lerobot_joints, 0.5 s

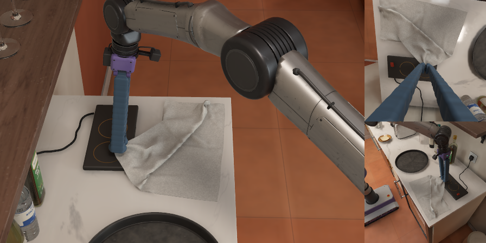R joints 47 67 42 6 66 131, 736 -709 965, 13 0 -99, 2 100 0, 2. Torso joints 266. Camera 508 482 2085, 3 -75 -66, -100 -3 -1
{"j1.pos": 47.5, "j2.pos": 66.7, "j3.pos": 42.0, "j4.pos": 6.1, "j5.pos": 66.4, "j6.pos": 131.2, "grip.pos": 1, "t1.pos": 266.4}

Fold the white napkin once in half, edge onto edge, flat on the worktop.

{"j1.pos": 48.0, "j2.pos": 64.5, "j3.pos": 46.3, "j4.pos": 7.1, "j5.pos": 63.9, "j6.pos": 130.0, "grip.pos": 2, "t1.pos": 266.4}
